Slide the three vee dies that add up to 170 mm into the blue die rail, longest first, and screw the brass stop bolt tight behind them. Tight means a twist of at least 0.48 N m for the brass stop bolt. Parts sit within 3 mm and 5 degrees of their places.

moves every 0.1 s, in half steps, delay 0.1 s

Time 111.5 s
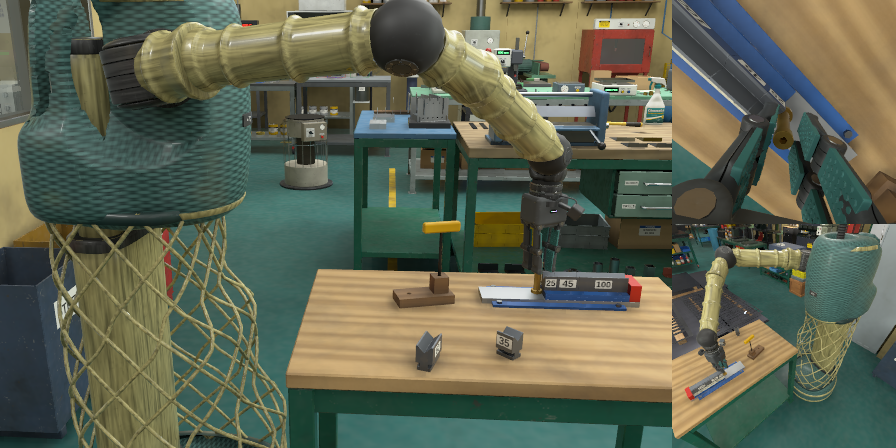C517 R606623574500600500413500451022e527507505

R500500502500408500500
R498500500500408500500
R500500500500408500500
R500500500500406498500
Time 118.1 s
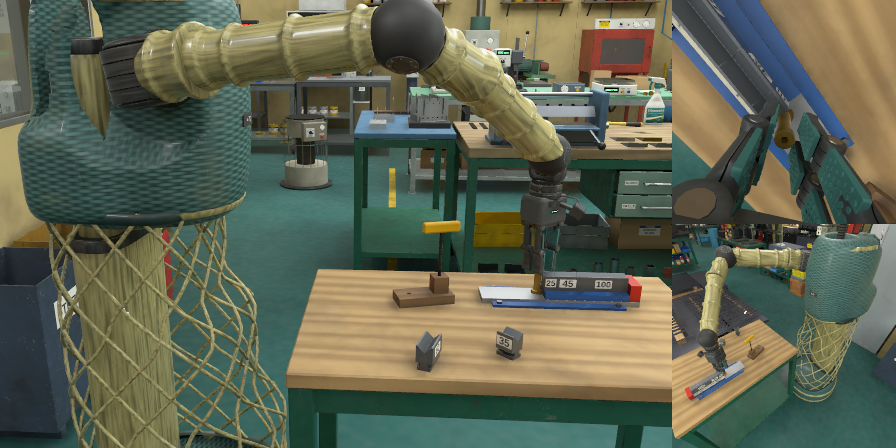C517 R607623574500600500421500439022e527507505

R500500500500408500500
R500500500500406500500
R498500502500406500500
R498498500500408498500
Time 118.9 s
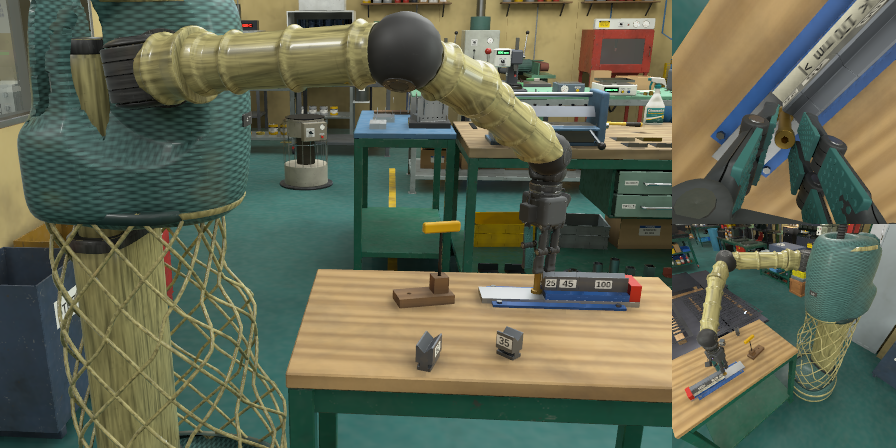C517 R606623574500600500545500411022e526513502

R500500502500408500500
R500498502500408500500
R500500502500428500500
R498500500500464500500
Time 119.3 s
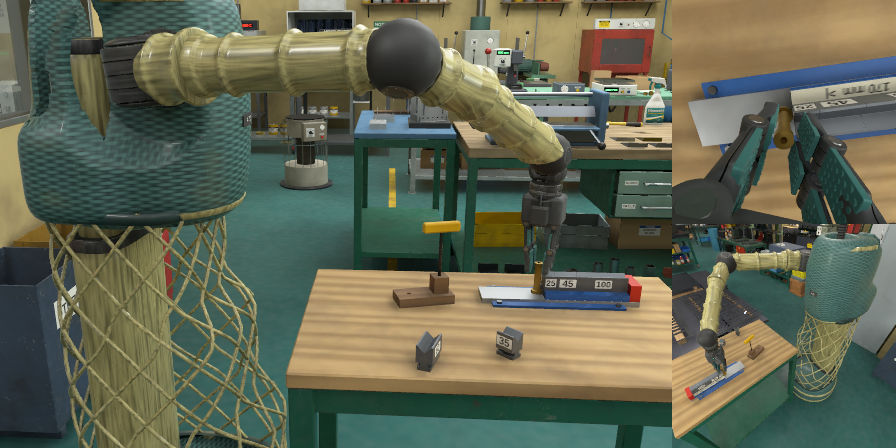C517 R607623574500600500591500460022e525516500

R498500500
hold
hold
hold
R500500500500500500478
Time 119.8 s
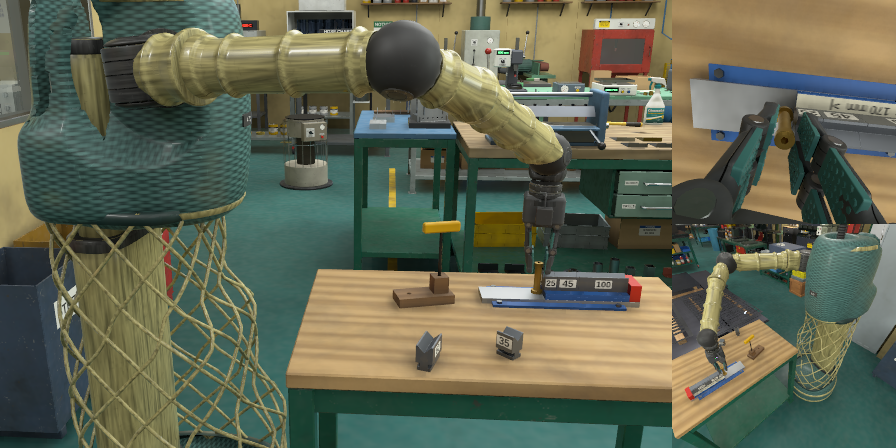C517 R606623574500600500597500475022e525516500

hold
hold
hold
hold
hold
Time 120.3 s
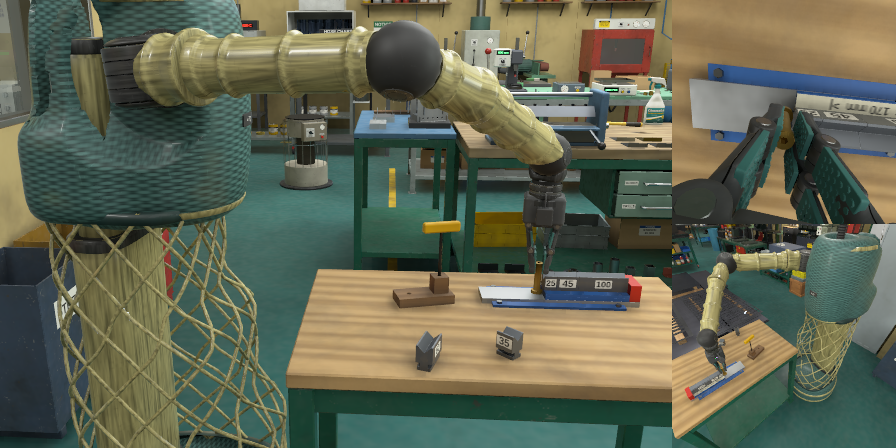C517 R607623574500600500597500475013e525516500

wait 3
R500498502500518500500
R500498502500550500500
R500498502500572500500
R500498502500580500500
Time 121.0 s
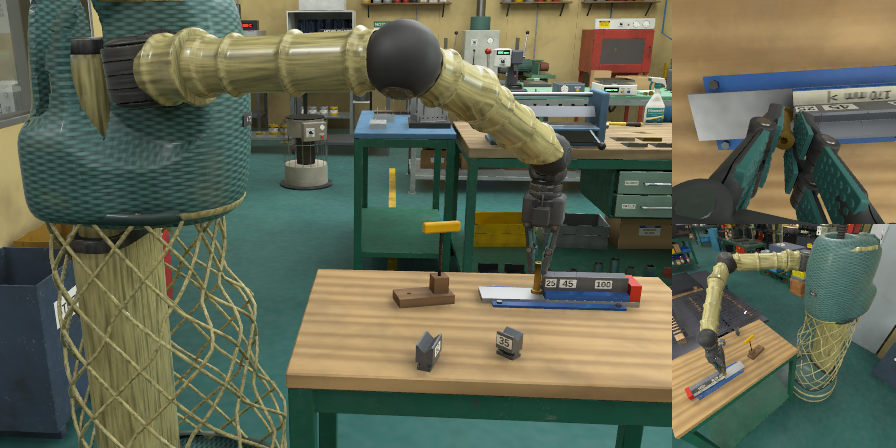C517 R607623574500600500588500452013e525516501

R500498500500580500500
R500498500500580500500
R500498500500580500500
R500498502500580500500
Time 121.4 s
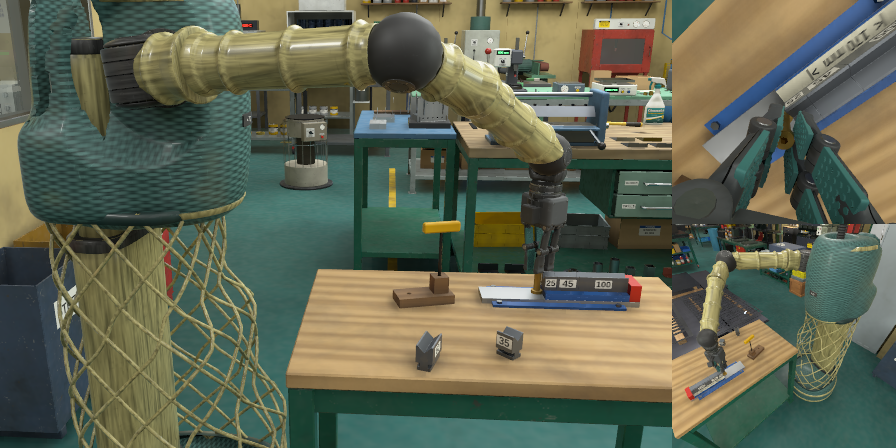C517 R607623574500600500546500411013e526513502

R500498502500580500500
R500498500500580500500
R500498500500580500500
R500498500500580500500
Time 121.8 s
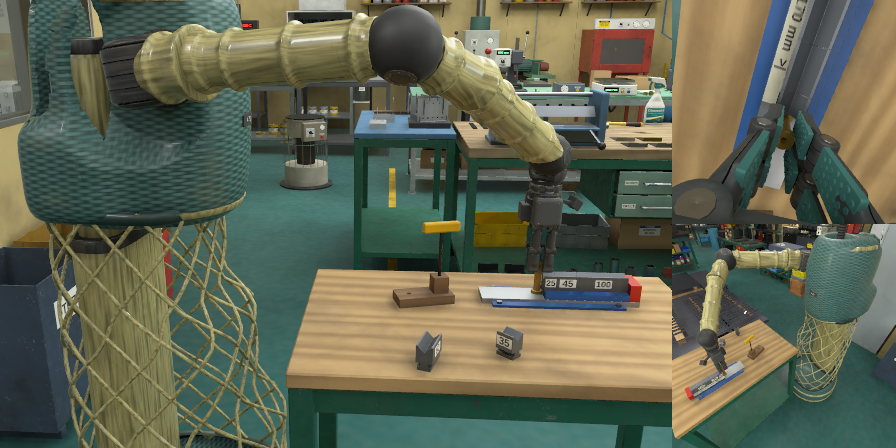C517 R607623574500600500488500401013e526511503

R500498502500580500500
R500498502500580500500
R500498502500580500500
R500498500500580500500
